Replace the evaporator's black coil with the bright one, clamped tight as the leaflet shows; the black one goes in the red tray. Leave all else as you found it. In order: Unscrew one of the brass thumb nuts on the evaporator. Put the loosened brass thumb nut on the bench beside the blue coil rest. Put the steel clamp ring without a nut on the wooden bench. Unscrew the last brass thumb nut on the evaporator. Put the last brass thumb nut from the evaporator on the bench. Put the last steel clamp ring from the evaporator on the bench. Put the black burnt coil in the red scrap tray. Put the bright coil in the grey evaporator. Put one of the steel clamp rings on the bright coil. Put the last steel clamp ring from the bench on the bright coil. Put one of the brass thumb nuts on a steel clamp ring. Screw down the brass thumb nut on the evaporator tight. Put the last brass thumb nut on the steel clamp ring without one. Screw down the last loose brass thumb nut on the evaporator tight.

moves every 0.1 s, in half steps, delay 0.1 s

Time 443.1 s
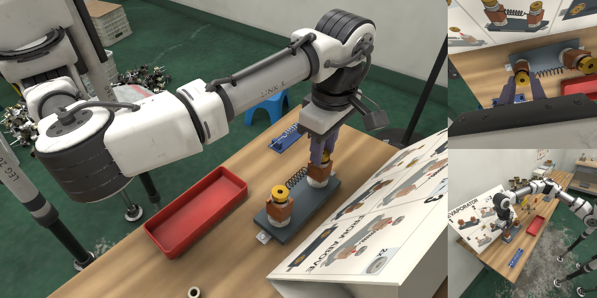C545 R535610351499600500433499425029e454560313

R502500499499384498500e501516497
R502500499499384498500
R502500499499384498500e501514497
R502500499499384498500
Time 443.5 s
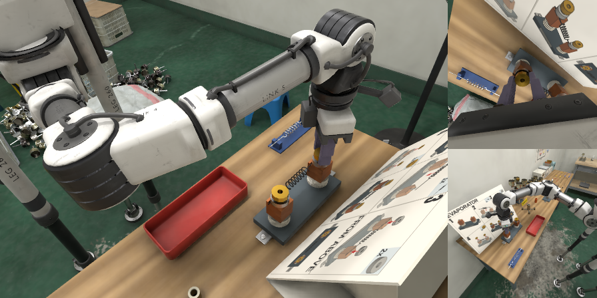C545 R535610351500600500510500401029e455564313

R502500499499382498500e502510499
R502500499499382498500
R502500499499384498500e502510499
R502500499499384498500
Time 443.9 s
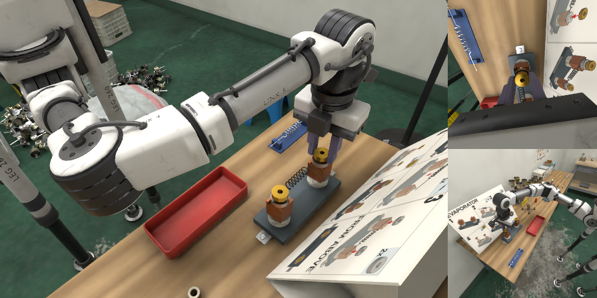C545 R535610351499600500586500449029e455567313

R502500499499384498500e499510498
R502500499499384498500
R502500499501384497500e499508498
R502500499501384497500
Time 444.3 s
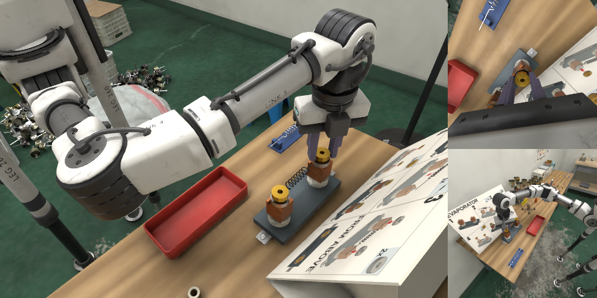C545 R535610351499600500598501519029e456569313

R502500499501384497500e497504499
R502500499501382496500
R502500499501382496500e499508498
R502500499501384497500
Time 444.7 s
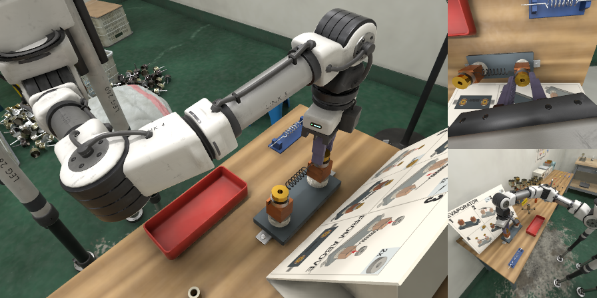C545 R535610351499600500542501591029e456571313

R502500499499392498515e499506498
R502500499499430498510
R502500499501480497500
R502500499502540499500e491472499
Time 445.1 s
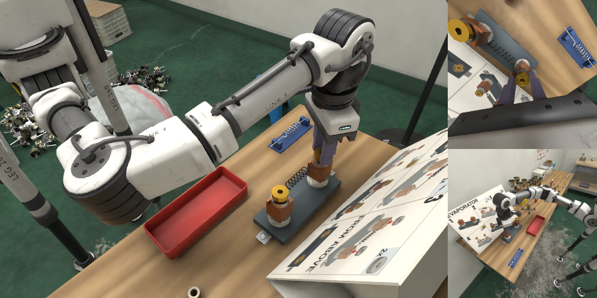C545 R535610351500600499484501599029e456571313

R502500499502586499500e489458499
R499498498500610500500
R500500500500614500500e498486501
R500502500501612502500
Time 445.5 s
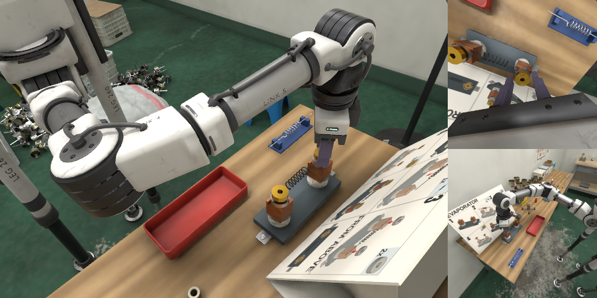C545 R535610351500600500541500591039e455566313

R500500500503612501500e496482501
R500500500502612499500
R500498500500612500500
R501500502501612502500e499486503
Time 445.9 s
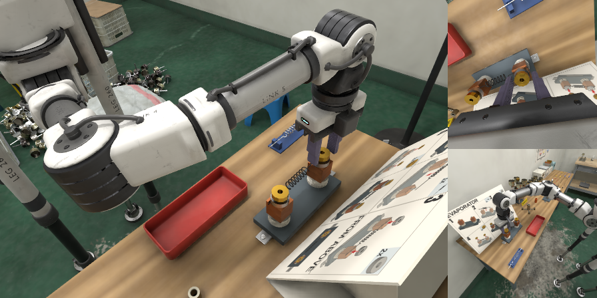C545 R535610351500600500590500543039e454563313

R501500502501612502500
R500500500501612502500e497480503
R500500500500612500500
R500500500500612500500e494480502
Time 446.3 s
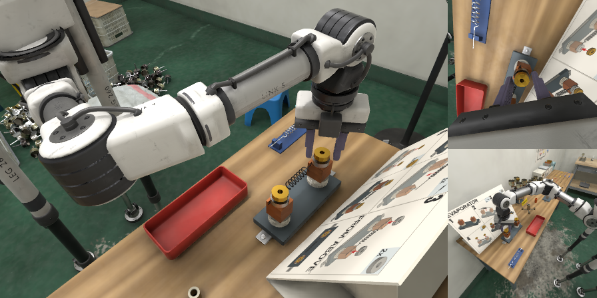C545 R535610351500600500594500466039e454561313

R498500501502612499500
R500500500503612501500
R500500500501612502500
R500500500501612502500
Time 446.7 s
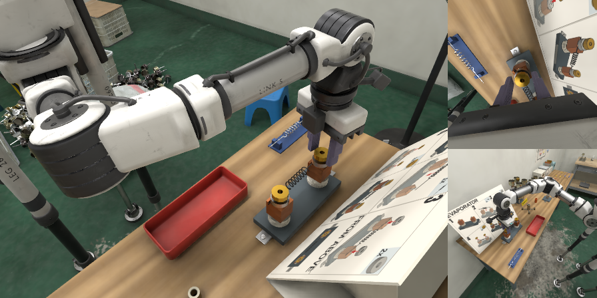C545 R535610351500600500540500409039e453558313

R500500500500612500500e497484503
R500500500502612499500
R500498500500612500500e497480505
R500500500501612502500e495478506
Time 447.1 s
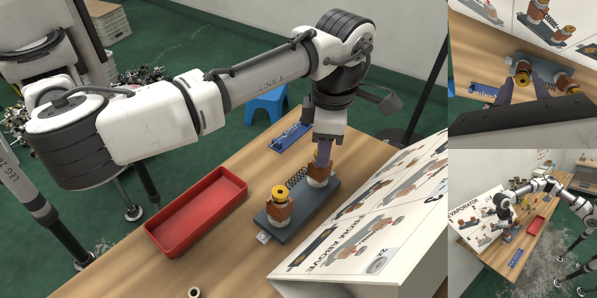C545 R535610351500600500462500407039e453555314

R501500502502612499500e496472508
R500500500502612499500
R500500500500612500500
R500500500501612502500e503514497
